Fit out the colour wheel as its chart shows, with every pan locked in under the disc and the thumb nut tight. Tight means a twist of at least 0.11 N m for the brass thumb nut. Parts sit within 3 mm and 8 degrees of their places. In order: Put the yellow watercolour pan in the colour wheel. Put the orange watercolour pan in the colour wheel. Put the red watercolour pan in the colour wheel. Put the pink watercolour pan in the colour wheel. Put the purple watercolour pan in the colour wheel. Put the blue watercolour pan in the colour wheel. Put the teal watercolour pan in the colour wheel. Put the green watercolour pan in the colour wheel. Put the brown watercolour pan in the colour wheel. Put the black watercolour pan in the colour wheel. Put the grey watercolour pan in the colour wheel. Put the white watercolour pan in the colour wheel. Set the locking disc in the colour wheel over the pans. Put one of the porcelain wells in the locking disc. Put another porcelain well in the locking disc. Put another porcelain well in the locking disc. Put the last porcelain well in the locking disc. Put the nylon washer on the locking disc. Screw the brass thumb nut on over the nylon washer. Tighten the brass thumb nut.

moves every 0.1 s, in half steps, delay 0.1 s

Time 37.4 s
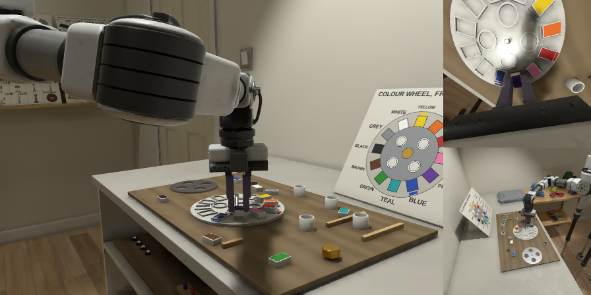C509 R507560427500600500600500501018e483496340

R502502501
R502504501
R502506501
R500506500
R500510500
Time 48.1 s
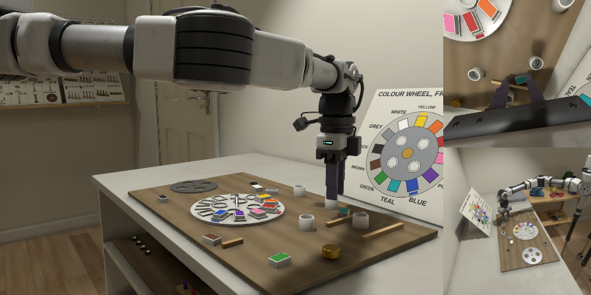C509 R557556432499600500552500585036e497490364

hold
hold
hold
hold
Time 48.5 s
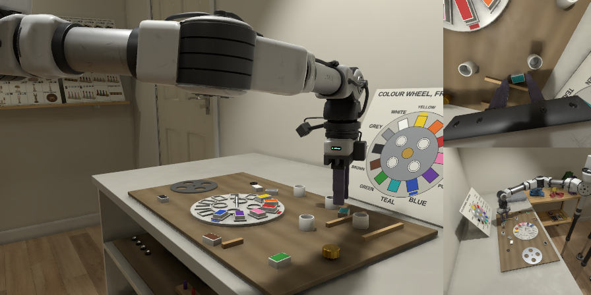C509 R559558432500600500548500588036e498491367

R499504502
R499510502
R499518502
R500522500
R500524500
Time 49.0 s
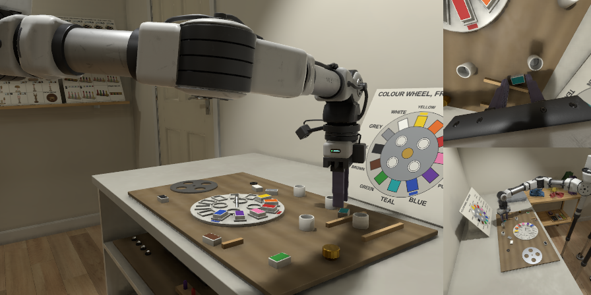C509 R559560432500600500548500588036e498492367

R500522500500498500500
R500514500
hold
hold
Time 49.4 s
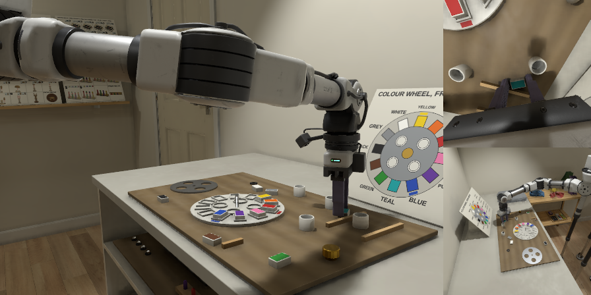C509 R559564432500600500547500588036e498494367

R500500500500500500464
hold
hold
hold
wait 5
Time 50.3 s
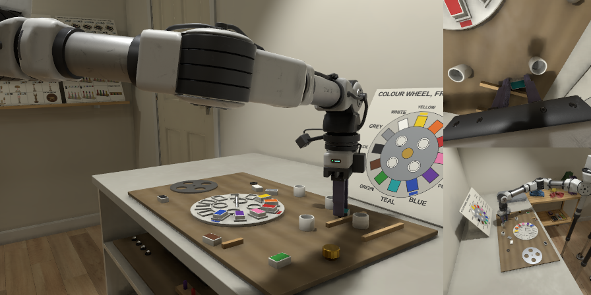C509 R559564432500600500547500588029e498494367

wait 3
R497478501500502500500
R488458501500504500500e498476486
R454450503500510500500e493470468
R414460504500518500500e482480448
R383476510500526500500e478492443
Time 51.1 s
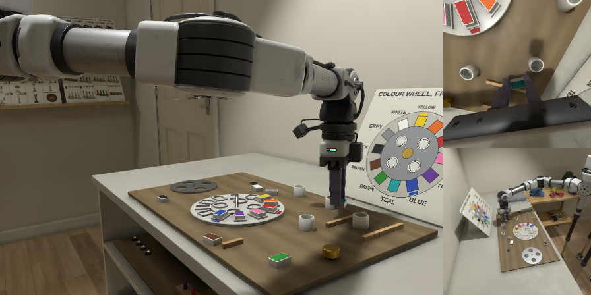C509 R556558433500600500550500586029e497491364

R370492510501530503500e476500447
R363502511501530503500
R361502510501530503500
R361500510499530502500
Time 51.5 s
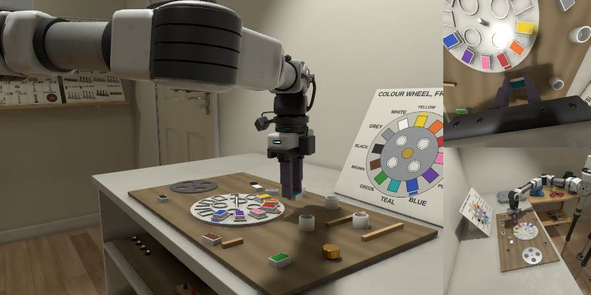C509 R531555435501600500566499575029e492490353

R361502510499532502500e486510478
R363504511499532502500e490510484
R371510511501528503500e493516492
R404520508501520503500
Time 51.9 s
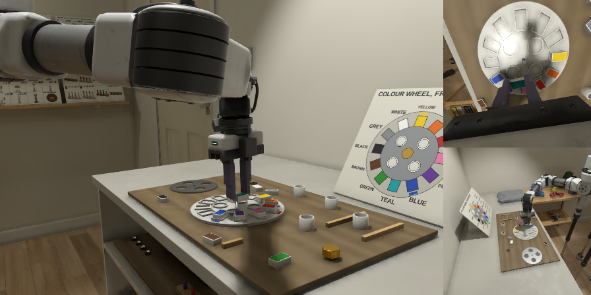C509 R504555437501600500580499560029e489492348

R440530505501514503500
R474522503
R491510500
hold
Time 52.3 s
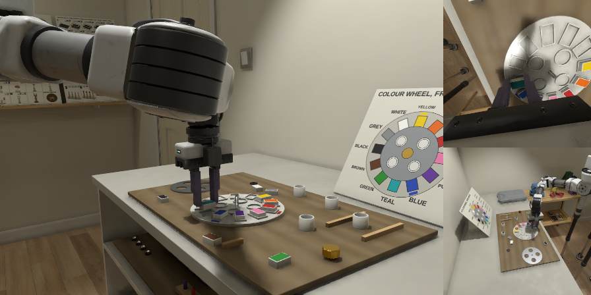C509 R490560438500600500586500551029e488496348

R500500500
hold
R500502500
R500504500
R500510500
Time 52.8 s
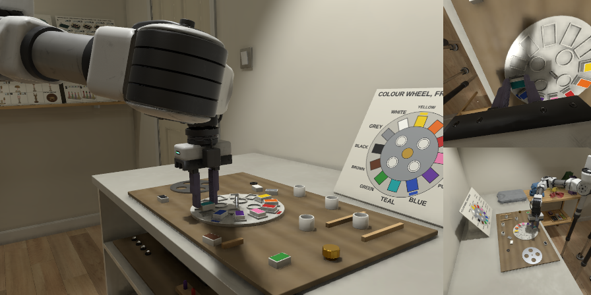C509 R490560438500600500586500551029e488497348

R500516500
R500514500
R500508500
hold
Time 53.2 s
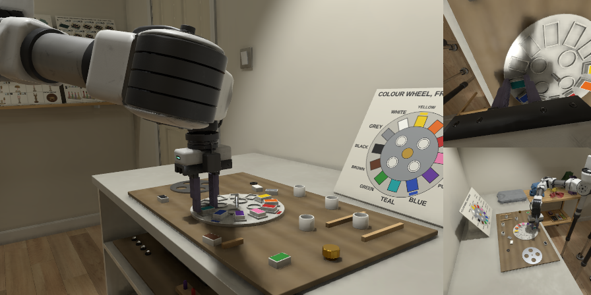C509 R490562438500600500586500551029e488498348

hold
R500500500498500499515
R500500500500500500506
hold
R500500500500500500500
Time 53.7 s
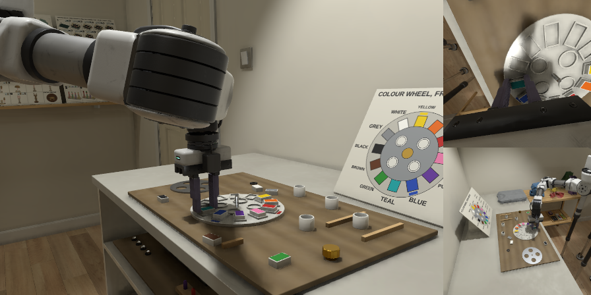C509 R490562438500600500586500551029e488498348

hold
hold
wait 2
R502484496
R507470490
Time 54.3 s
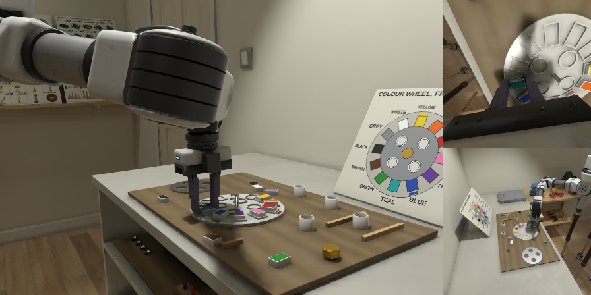C509 R490562438500600500586500551035e488498348

R520468461500498500500
R536478431500496500506
R551490405500496500500e441474418
R557496396500496500500e434476419
